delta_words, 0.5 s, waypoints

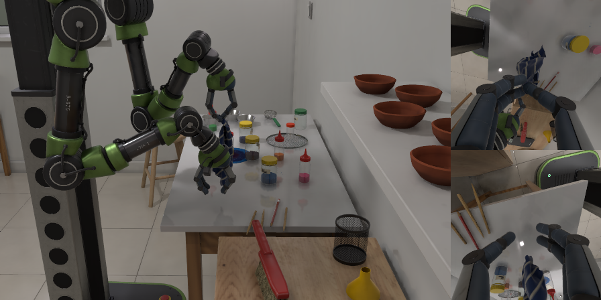R -37 620 1248, -1 98 21, -99 -4 16, 33, tips 0 -26 145, 12 25 146, -12 24 147. L -18 457 1428, 0 100 -10, 99 1 15, 0, tips 0 4 141, 12 -7 145, -12 -6 145. Base. Camera 728, 0 37 93, 100 1 0

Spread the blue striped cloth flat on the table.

R open 1t500500500i500499500m500500500 L right 0t500487494i500513494m500513494 B500500500
